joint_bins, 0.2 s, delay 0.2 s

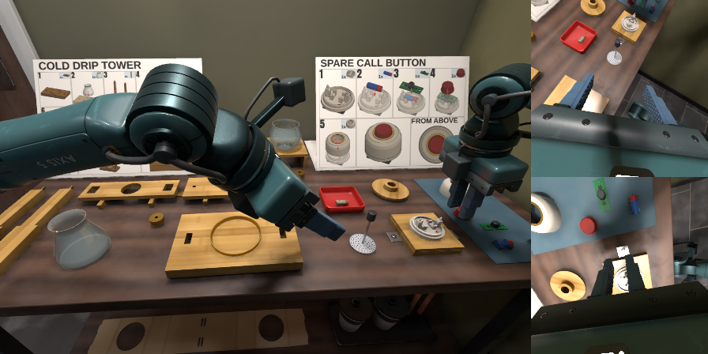R joints -32 131 26 101 -67 76 -61, 444 -376 69, 1 -16 -99, -100 -1 -1, 20. L joints 94 26 -72 122 -99 65 -149, 363 -80 147, 25 -66 -71, -94 -34 0, 78. Torso joints 157. Base. Camera 118 -4 364, 83 -4 -56, -4 -100 0

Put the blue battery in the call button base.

138 123 115 138 109 130 133 46 128 128 128 128 128 128 128 180 128 128 128 128
